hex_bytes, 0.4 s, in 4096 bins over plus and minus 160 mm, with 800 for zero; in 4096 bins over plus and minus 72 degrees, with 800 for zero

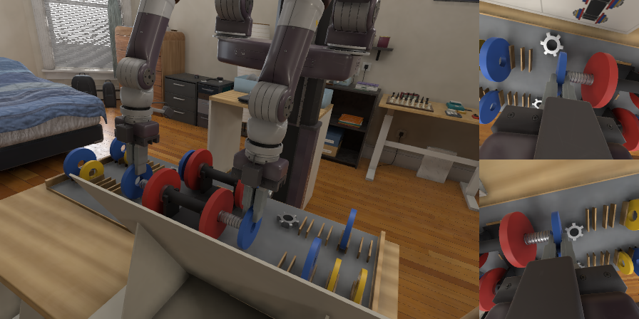R -222 339 625, -4 100 -6, -88 -1 48, 12. L 57 339 476, -3 100 -6, -88 0 47, 12. Base. Camera 455, 4 43 90, 100 -9 0

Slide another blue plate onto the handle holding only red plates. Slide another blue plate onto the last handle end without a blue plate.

7FC6DB83D800800800FFF80292682C800800800FEF800800800
